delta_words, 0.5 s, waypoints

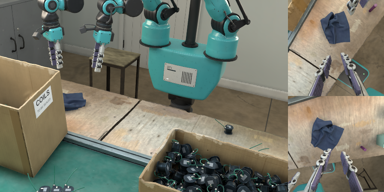R -346 557 1363, 6 100 5, -67 1 74, 34. L -169 546 1329, -16 99 -4, -39 -3 92, 34. Camera 1480, 3 45 89, 100 -6 0

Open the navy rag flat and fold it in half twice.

R left 65 down 74 near 34 tipaway 1 cw 5 close 4 L left 82 down 83 away 65 tipnear 2 cw 10 tipleft 2 close 4
